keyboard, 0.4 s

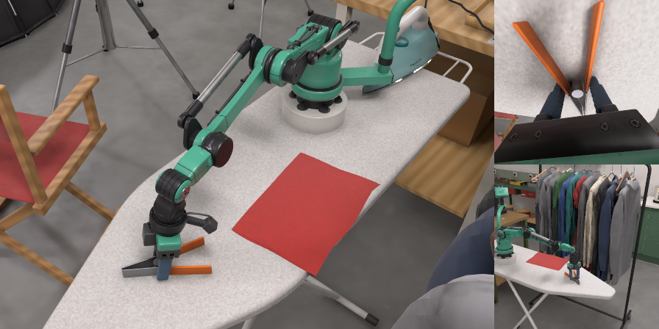R -143 726 532, -20 98 -5, 25 0 -97, 35. Camera 1622, 0 68 73, 100 0 0

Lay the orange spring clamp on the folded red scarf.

> d16 r42 w8 q1 x10
